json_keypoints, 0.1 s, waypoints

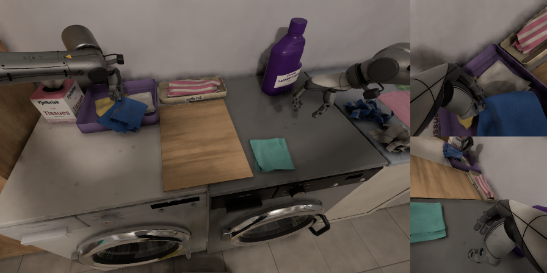R 620 -329 118, 3 4 -100, 62 78 5, 39, tips 14 23 134, 25 79 135, 7 79 135, -11 79 131. L 728 319 88, -19 -3 -98, -97 -15 20, 0, tips 18 -45 133, 26 -59 136, 7 -59 136, -11 -53 131. Base. Head 0 49. Camera 134 -1 547, 66 0 -76, 0 -100 0
{"right": {"points": [616.5, -333.7, 237.8, 601.3, -352.3, 116.5, 638.2, -305.9, 119.3], "thumb": [14.1, 23.1, 134.0], "index": [24.8, 78.6, 135.4], "middle": [6.6, 78.7, 135.3], "ring": [-11.1, 78.8, 131.5]}, "left": {"points": [751.0, 322.3, 205.5, 718.0, 317.4, 89.8, 737.4, 320.4, 85.8], "thumb": [17.7, -45.1, 133.3], "index": [25.6, -59.1, 135.7], "middle": [6.9, -59.2, 135.6], "ring": [-11.1, -52.5, 131.4]}, "base": [0.0, 0.0, 0.000], "head": [0.000, 0.851]}

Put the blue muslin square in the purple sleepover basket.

{"right": {"points": [615.8, -333.0, 238.1, 601.4, -351.4, 116.7, 638.0, -305.3, 119.7], "thumb": [13.8, 23.6, 134.0], "index": [24.8, 78.4, 135.4], "middle": [6.6, 78.2, 135.3], "ring": [-11.1, 78.4, 131.4]}, "left": {"points": [762.6, 324.0, 199.4, 730.2, 319.3, 83.5, 749.6, 322.4, 79.7], "thumb": [19.6, -64.6, 124.4], "index": [22.7, -45.8, 130.4], "middle": [5.9, -52.3, 132.3], "ring": [-11.1, -53.2, 131.4]}, "base": [0.6, 0.2, 0.000], "head": [0.006, 0.858]}
